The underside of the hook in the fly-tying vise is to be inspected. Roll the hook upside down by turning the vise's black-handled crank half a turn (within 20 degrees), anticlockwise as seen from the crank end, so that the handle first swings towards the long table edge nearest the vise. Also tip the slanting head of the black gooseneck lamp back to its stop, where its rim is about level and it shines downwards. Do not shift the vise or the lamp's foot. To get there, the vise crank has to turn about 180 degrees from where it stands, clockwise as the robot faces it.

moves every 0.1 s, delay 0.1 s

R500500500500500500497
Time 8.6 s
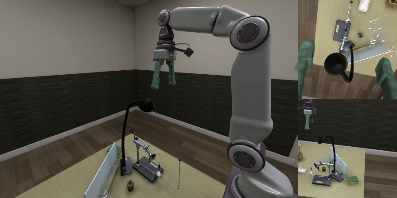C517 R515524369500600500434500425100

R502502504499500501500
R505504509499501503491
R508508517497502506500
R512513525496502509492
R515519532495502511500
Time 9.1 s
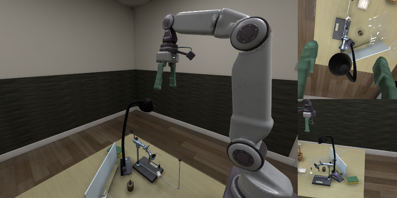C517 R518528376492600496433491427083

R516523537494503513491
R514527539494503514500
R509530540494503514492
R503533538494503514500
R496536536494504514491
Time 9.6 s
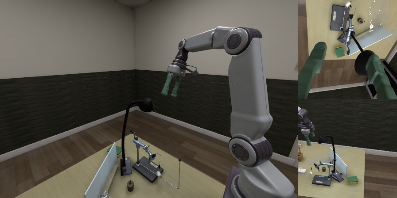C517 R524541394469594486434468432067

R488538531494504514500
R482540525494503514491
R475541517494503514500
R470540510494504514491
R465539504493504514500
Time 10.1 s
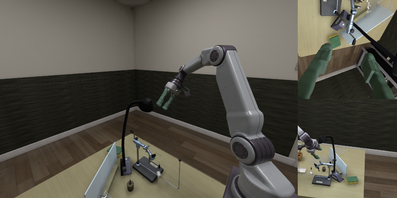C517 R514564408442578477443441443041

R462535500493503514492
R459532496494503514500
R457530492494503514500
R460528490494503513500
R465525491495503511500
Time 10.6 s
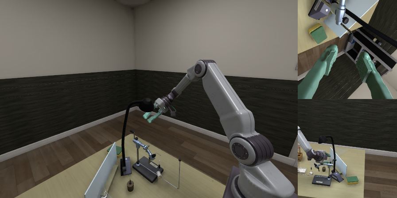C517 R493581406423558473457422454033

R472519492497502507500
R480513493499500503503
R488507495
R495503498500500500500
R499500499500500500496
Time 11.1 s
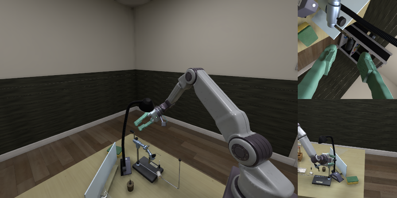C517 R484588404419552473462418457036

hold
hold
hold
R494503499500501500500
R488507497
R485510495
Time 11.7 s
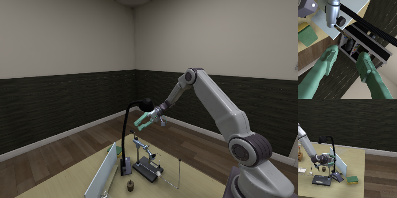C517 R482588403419552473462418457032

R484512495
R483512495
R485511495
R491508497
R498506500
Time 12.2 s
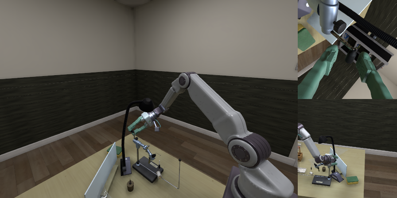C517 R474594401419552473462418457032

R503504503
R507503507
R511503512
R514504516
R515506516
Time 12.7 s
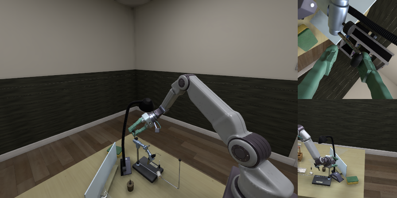C517 R477596405419552473462418457033

R515507516
R513509515
R511511514
R510514512
R508516509
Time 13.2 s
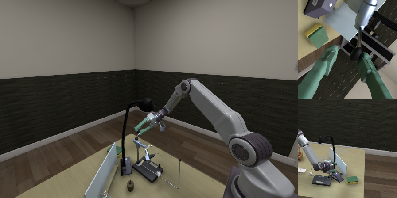C517 R484601412419552473462418457032

R506518506
R504520503
R501521500
R497520497
R495519494
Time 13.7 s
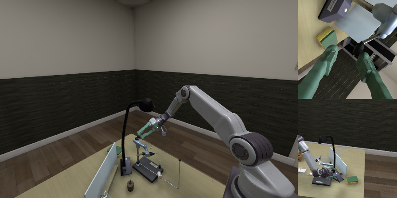C517 R487610415419552473462418457032

R493518492
R490516490
R488513488
R489508489
R491505490
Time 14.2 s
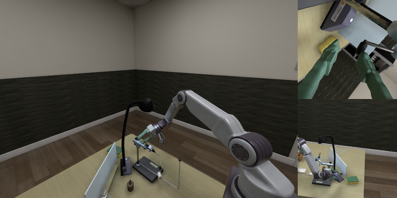C517 R482619409419552473462418457032

R494503492
R496502495
R498501497
hold
hold
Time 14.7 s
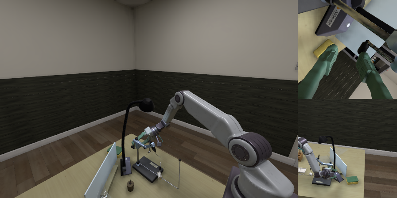C517 R479621406419552473462418457032

hold
hold
R502495501
R506489502
R512481504
R516473506
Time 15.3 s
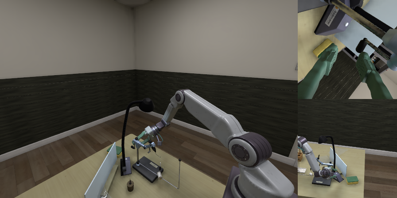C517 R480619407419552473461418457032

R519465507
R520460507500500500495
R522457507
R522455506499500500492
R522453505
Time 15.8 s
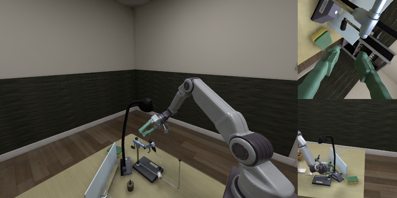C517 R491600410419552474461418457027

R521453504500499500493
R518453503
R515452501500500501494
R513451499
R511451497500499500493
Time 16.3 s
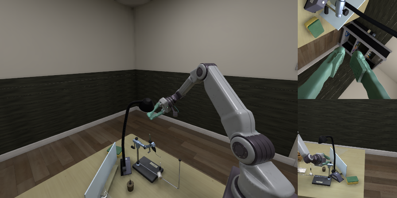C517 R502571412419552474461418457007

R508451496
R505449493
R500450488
R494455483499500501500
R489465480
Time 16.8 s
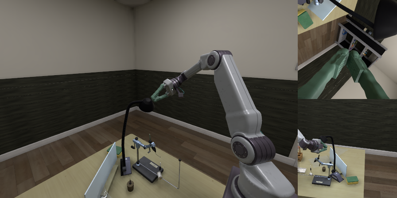C517 R505547409419553473461419457000

R486476480
R487485483
R491492488
R496497493
hold
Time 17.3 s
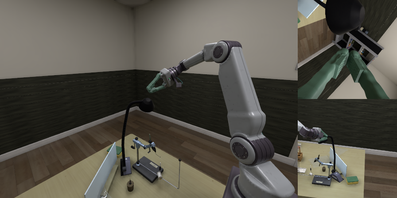C517 R499535399419552473462418457000

R500500500
hold
R499501500
R498505497
R496510494
R494512493
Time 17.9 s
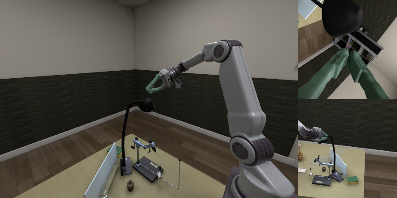C517 R498537398419552473462418458000

R494512493
R495509494
R497507496
R499507498
R501507499
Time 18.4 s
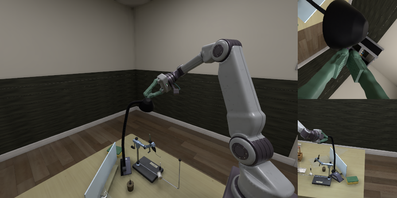C517 R496542395419552473462418457000

R502508499
R502509500
R502510501
R502511502
R503512502
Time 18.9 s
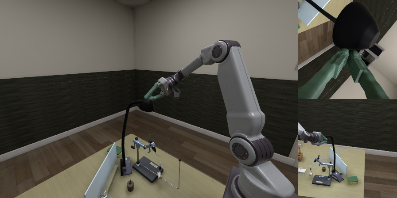C517 R497547395419552473462418457000

R504512501
R503510499
R501507498
R500505498
R500504498
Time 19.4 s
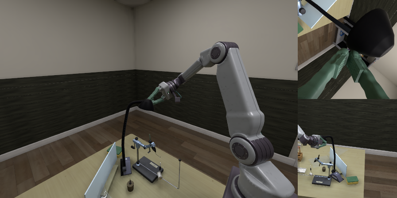C517 R498551395419552473462418458000

hold
hold
hold
R501499504
R504497508500500500527
R510493512
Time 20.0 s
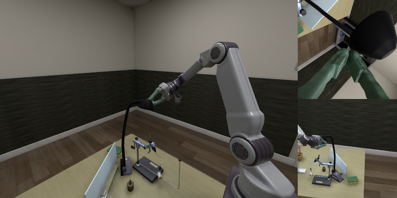C517 R498552396419552473462418457000

R516488515500500500540
R522485518500500500540
R527483519500500500540
R527483516500500500540
R524484513500500500533
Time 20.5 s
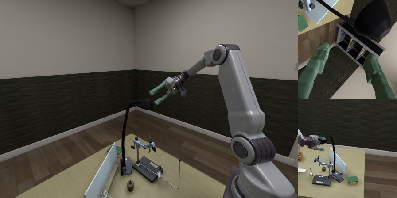C517 R509544404419552473462418457076

R518487509
R514490506
R507495503
R502499501
hold
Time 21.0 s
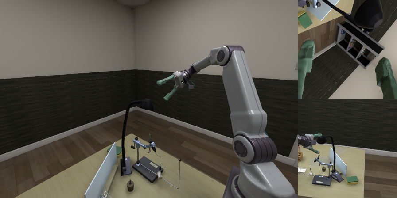C517 R517539408419552473462418457100

hold
hold
hold
hold
hold
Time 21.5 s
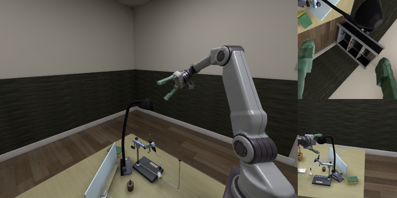C517 R517539408419552473462418457100

hold
hold
hold
hold
hold
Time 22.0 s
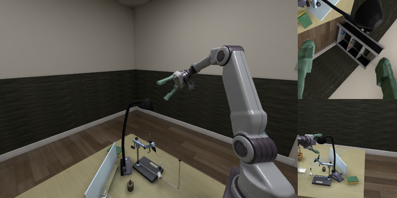C517 R517539408419552473462418457100

done
